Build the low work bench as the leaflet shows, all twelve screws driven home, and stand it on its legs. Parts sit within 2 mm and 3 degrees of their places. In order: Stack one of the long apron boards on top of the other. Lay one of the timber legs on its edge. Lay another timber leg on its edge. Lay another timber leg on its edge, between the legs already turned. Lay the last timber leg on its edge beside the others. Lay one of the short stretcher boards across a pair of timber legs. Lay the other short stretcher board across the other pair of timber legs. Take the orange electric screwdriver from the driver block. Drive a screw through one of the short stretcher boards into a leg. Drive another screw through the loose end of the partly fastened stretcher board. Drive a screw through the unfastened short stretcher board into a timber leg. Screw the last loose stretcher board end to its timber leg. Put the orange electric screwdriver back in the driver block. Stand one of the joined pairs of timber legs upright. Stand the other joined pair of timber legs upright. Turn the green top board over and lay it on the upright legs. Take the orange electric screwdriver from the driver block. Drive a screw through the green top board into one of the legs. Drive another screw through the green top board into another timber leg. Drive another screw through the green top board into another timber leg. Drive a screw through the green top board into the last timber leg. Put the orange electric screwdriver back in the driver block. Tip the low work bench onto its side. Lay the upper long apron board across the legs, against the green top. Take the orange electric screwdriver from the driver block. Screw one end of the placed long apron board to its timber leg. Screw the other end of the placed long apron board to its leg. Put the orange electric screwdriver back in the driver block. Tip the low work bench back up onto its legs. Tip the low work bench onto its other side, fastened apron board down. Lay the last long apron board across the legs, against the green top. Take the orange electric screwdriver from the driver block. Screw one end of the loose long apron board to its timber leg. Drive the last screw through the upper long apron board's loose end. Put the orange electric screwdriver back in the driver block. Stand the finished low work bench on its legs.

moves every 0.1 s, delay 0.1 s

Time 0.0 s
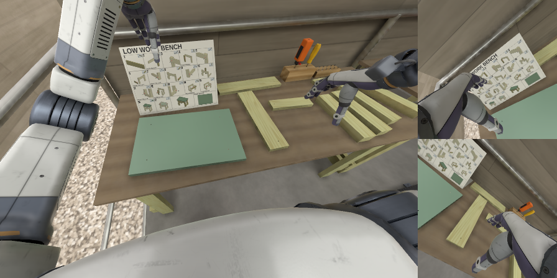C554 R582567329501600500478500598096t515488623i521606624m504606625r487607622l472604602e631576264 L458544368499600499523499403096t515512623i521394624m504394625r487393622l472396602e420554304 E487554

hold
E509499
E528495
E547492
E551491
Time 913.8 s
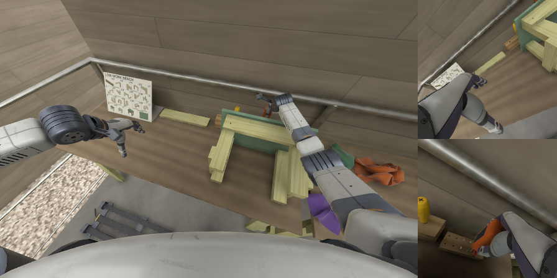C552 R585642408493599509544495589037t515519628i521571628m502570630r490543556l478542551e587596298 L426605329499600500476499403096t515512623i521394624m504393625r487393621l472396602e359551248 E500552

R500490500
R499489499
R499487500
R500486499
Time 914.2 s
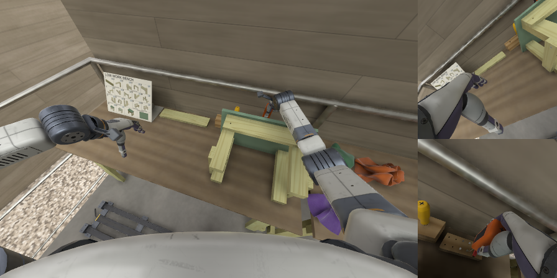C552 R585638408493599509544494589037t515519628i521571628m502570630r490543556l478542551e587595298 L426605329499600500476499403096t515512623i521394624m504393625r487393621l472396602e359551248 E500552

R500484500
R500484499
R501478499
R502470499
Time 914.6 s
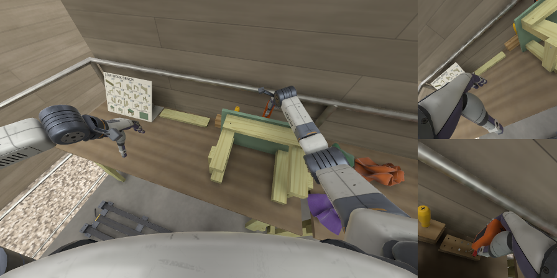C552 R585633408493599509545495589037t515519628i521571628m502570630r490543556l478542551e588594298 L426605329499600500476499403096t515512623i521394624m504393625r487393621l472396602e359552248 E500552

R500467500
R497471500
R497482500
hold
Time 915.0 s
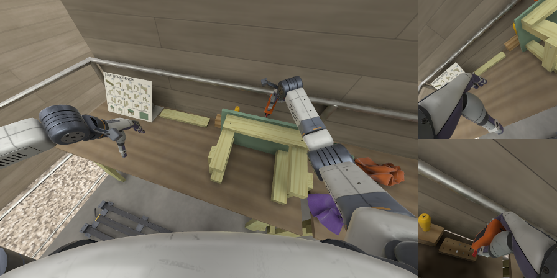C552 R585623408493599509545494589037t515519628i521571628m502570630r490543556l478542551e590591300 L426605329499600500476499403096t515512623i521394624m504393625r487393621l472396602e359552248 E500552

hold
hold
hold
hold
R500504500e502499499
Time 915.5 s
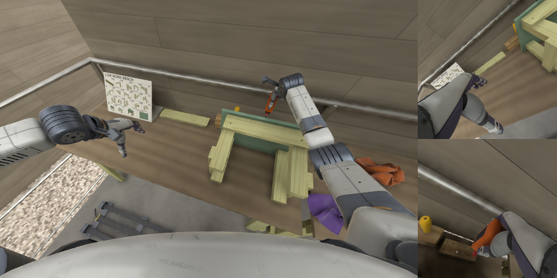C552 R584620408493599509545495589037t515519628i521571628m502570630r490543556l478542551e590590300 L426605329499600500476499403096t515512623i521394624m504393625r487393621l472396602e359551248 E500552

R500509500
R500515500
R500518500
R500517500
